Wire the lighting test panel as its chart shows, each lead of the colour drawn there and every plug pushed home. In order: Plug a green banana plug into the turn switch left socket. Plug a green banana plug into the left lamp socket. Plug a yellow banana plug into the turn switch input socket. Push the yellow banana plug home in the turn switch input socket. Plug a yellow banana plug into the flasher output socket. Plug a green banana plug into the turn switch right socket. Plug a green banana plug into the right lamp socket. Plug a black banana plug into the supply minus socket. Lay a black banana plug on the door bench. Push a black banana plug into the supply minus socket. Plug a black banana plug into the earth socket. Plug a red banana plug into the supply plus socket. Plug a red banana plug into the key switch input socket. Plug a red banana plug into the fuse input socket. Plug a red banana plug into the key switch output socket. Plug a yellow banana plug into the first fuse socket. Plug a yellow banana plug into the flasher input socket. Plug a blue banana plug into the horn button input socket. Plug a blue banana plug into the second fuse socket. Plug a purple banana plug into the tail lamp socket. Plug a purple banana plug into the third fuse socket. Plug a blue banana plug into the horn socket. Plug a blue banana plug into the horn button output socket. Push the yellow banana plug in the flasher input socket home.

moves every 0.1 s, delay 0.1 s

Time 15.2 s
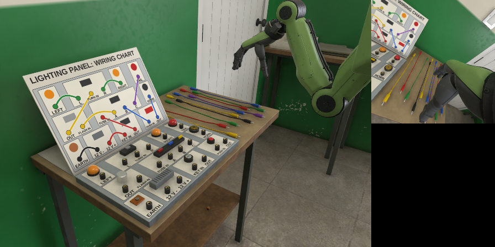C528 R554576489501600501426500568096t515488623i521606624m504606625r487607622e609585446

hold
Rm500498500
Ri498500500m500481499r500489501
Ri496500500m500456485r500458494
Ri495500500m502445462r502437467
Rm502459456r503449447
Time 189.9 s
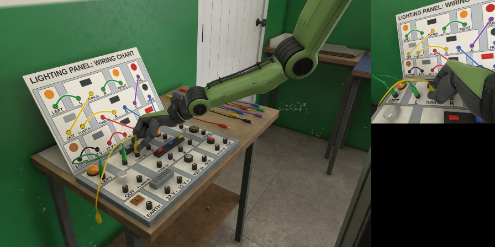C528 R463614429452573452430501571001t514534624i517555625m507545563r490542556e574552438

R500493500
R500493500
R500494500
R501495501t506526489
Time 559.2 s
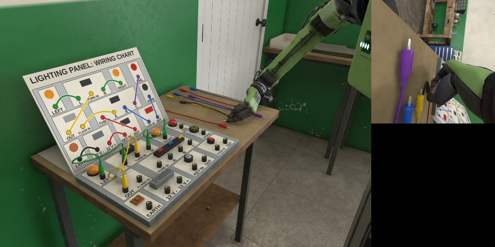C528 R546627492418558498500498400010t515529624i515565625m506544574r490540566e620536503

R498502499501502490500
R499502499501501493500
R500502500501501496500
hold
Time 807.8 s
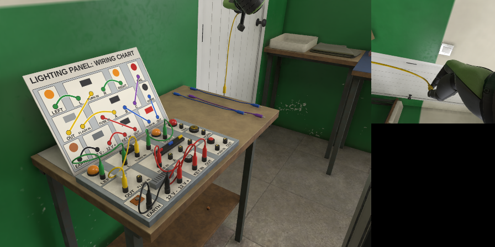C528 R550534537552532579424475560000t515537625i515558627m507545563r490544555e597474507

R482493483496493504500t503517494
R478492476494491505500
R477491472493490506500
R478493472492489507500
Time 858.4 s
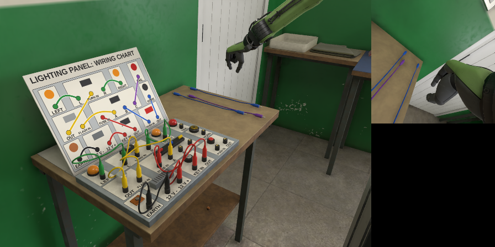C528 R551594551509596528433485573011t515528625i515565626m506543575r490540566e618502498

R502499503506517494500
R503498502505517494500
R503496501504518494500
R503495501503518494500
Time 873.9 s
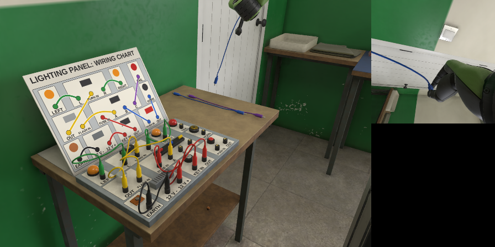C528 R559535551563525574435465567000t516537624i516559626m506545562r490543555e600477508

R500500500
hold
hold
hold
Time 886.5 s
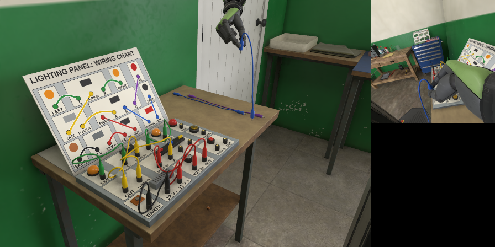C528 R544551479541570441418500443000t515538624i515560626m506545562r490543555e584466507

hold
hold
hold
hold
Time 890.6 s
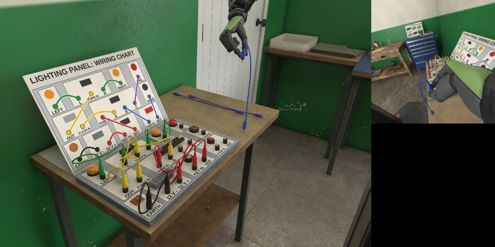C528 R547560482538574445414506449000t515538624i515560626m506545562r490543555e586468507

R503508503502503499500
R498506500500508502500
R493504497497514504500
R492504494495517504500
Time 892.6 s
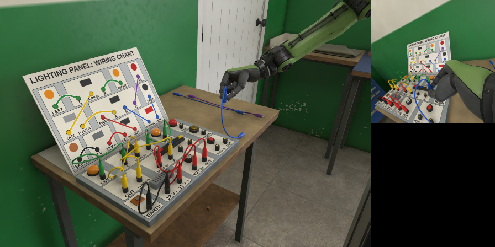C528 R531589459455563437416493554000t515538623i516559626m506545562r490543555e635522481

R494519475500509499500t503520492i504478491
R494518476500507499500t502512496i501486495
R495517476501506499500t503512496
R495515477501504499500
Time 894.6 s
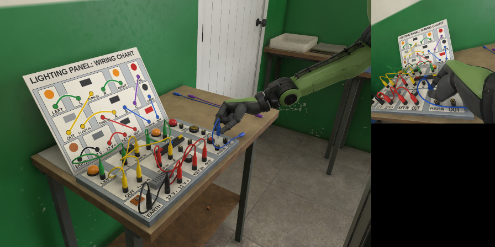C528 R525605439445564447428496570000t516537624i516559626m506545562r490543555e635542448

R500510499
R500509499499501500500
R500508500
R500505500
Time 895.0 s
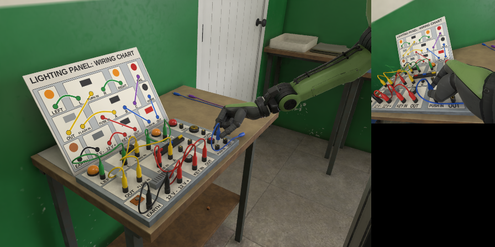C528 R525609439444563447429497571000t516537624i516559626m506545562r490543555e634544446

R500503500
R500501500
hold
hold
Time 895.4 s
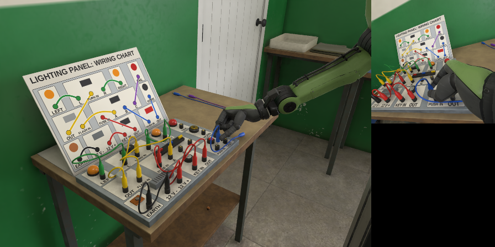C528 R525611439443563447430497571000t516537624i516559626m506545562r490543555e633544445

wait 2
R500501500499501499500
R500502501
R499502500
R499503500
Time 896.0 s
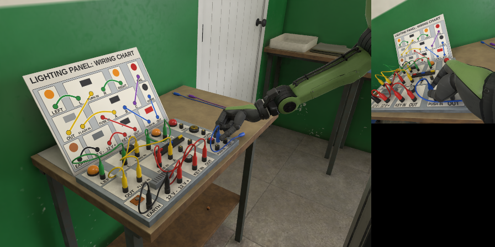C528 R525611439444563447430498572000t516537624i516559626m506545562r490543555e633544445

R499503500
R500503500
R500503499
R500503499500500500500
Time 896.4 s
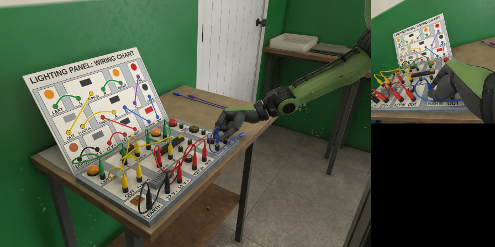C528 R525612439443563447430498572000t516537624i516559626m506545562r490543555e632545445

Rt501516494i503484494
Rt501519493i503481493
Rt502522491i504478491
Rt502524489i505476490
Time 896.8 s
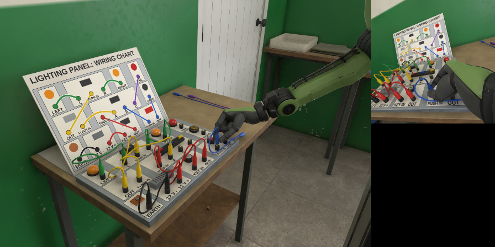C528 R525613439443563447431497572000t516538624i516559626m506545562r490543555e632545444

Rt503527487i506472487
R501502500
R502503500t502527487
R502504500t502526488
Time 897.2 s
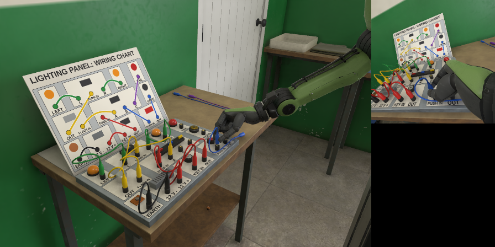C528 R525613439443563447431497572000t516539623i516559626m506545562r490543555e632545444

R501505500
R501506500
R502507500
R502508500
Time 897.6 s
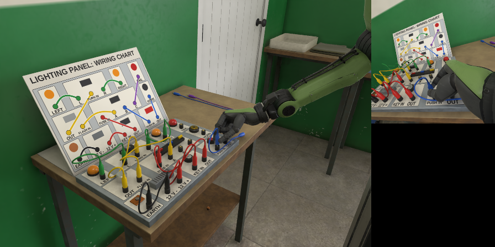C528 R525614439443563447431497572000t517538624i516559626m506545562r490543555e631545444

R502508500500501499500
R502509500
R502509500
hold
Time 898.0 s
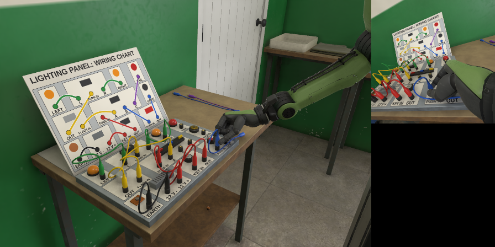C528 R525615439442562447431497572000t517538624i516559626m506545562r490543555e630546444

R502509500
hold
Rt501525489i506470486
hold
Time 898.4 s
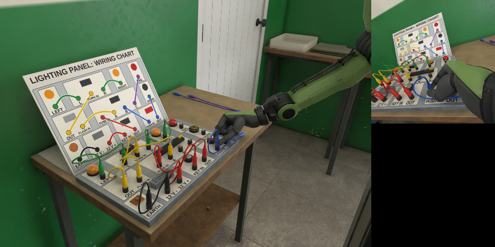C528 R525616439442562447431496572000t518538624i516559626m506545562r490543555e630546444

hold
hold
R502509499
R502510499
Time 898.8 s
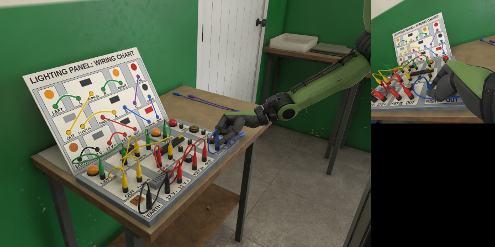C528 R525616439442562447431496572000t519538624i516558626m506545562r490543555e630546444

hold
hold
hold
R502508500
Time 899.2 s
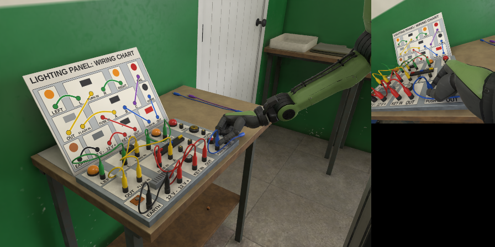C528 R525616439442562447431496572000t520538624i516558626m506545562r490543555e629546443

R501507500
R501506499
R501504499
R501502499
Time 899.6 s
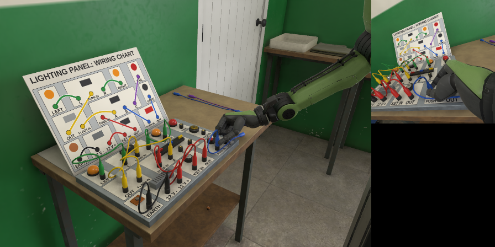C528 R525616439442562447431497572000t520538624i516558626m506545562r490543555e630546444

R501501500
R501500500
R501500500500500499500
hold
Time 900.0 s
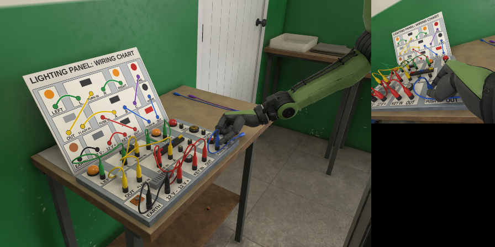C528 R525615439443563447431497572000t518538624i516558626m506545562r490543555e630546444

hold
Rt500514495i503484494
Rt500501500i500499500
Rt500498500i500501500
R501500500t500497500i499502500
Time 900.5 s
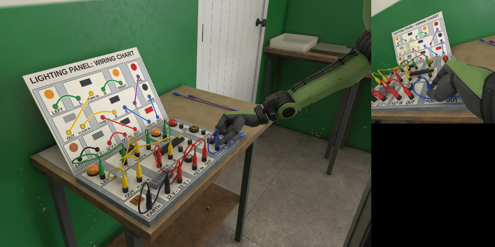C528 R525615439443563447431498572000t518537624i516559626m506545562r490543555e630545444

Rt500497499i500503499
Rt499493500i499506499m500500502r500499503
Rt498494500m500499507r500499505
R500500499t497496501i499503500m500499505r500499506
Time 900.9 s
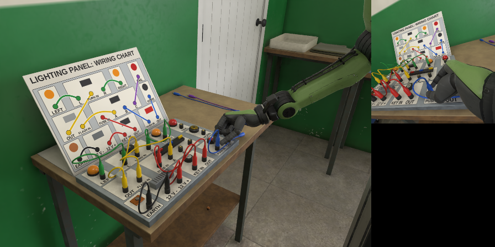C528 R526616439443563447431498572006t518533624i515563626m506545562r490543556e631545444

Rm500499507r500499505
Ri500498500m500501504r500499505
Rt499500500m500501504r500499504
Rm500500502r500499503
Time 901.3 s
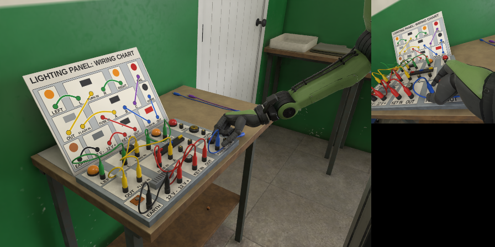C528 R526616439443563447431498572011t516529625i515567626m506544570r490541563e631545444

Rm500500502
Rm500500502
Rm500500502
R500499501
R501496502501499501500
R502491503502498503500
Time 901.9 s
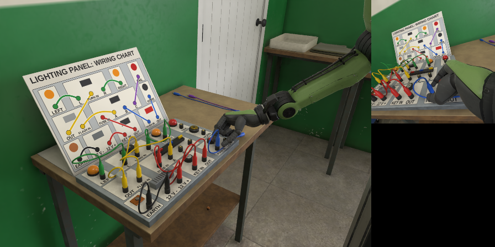C528 R526615439443563447431498572011t515529625i515565626m507544574r490540566e631545444

R504484505502496505500
R507477508503495506500
R510471509503493507500
R513468510504492503500
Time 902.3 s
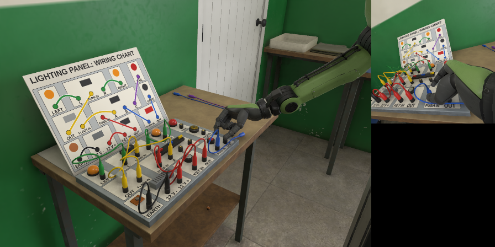C528 R527609441442561446427491568011t515529625i515565626m507544574r490540566e634542449

R516468511506491497500
R518472510508491491500
R519478508509492488500
R520483507509494486500
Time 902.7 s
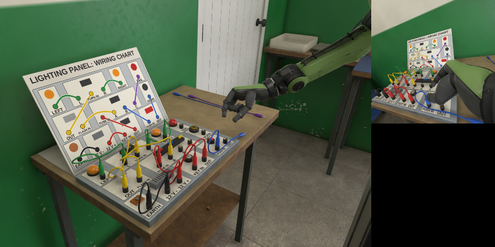C528 R534596445452568445419488557011t515529625i515565626m507544574r490540566e642531464

R521487507509495485500
R523491508509496485500
R524495509510497485500
R525498511510499484500
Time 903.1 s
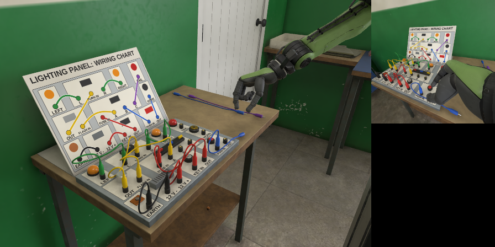C528 R544591448472583452413500550011t515529625i515565626m507544574r490540566e643517478

R527500512510501484500
R529501514510502485500
R529501515511503485500
R530500516511504485500
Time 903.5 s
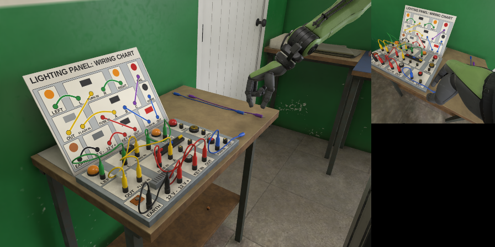C528 R556592454493593465415513551011t515529625i515565626m507544574r490540566e642507487

R530499516510505486500
R531499516510507486500
R532498516511508486500
R533497516511508487500
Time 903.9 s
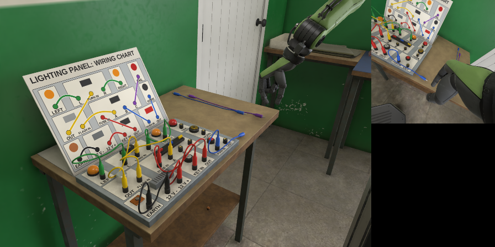C528 R570593462511597479423522560011t515529625i515565626m507544574r490540566e641501491

R533498516510509487500
R532499517511510488500
R532498517511511488500
R532496517511511489500
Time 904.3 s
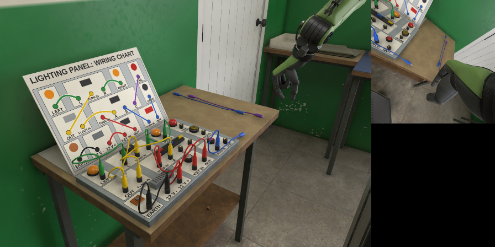C528 R584593470528596492437525574011t515529625i515565626m507544574r490540566e642499491

R532496517510511490500
R532496517511512490500
R531497517511512490500
R531498517511512490500
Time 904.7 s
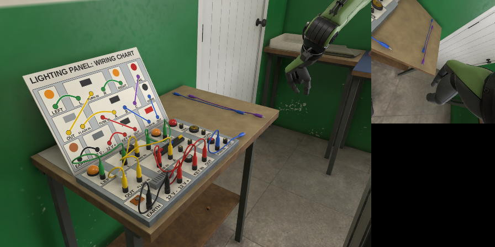C528 R599591478541591500454520587011t515529625i515565626m507544574r490540566e645498490

R530500517511512491500
R529502516510512492500
R527502514510512493500
R523503511508511494500
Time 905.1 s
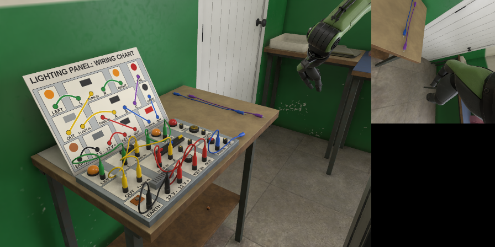C528 R613591486554584505473511596011t515529625i515565626m507544574r490540566e648500487

R518504509507509495500
R513504507505507497500
R508503505503504498500
R504501503
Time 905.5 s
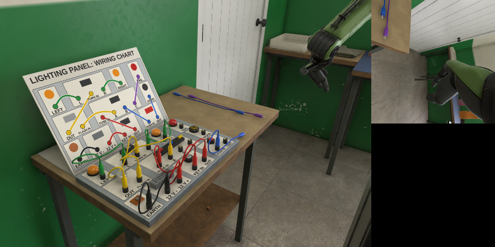C528 R621592490560580506487502599011t515529625i515565626m507544574r490540566e651503483

hold
hold
R500500500500501500500
hold
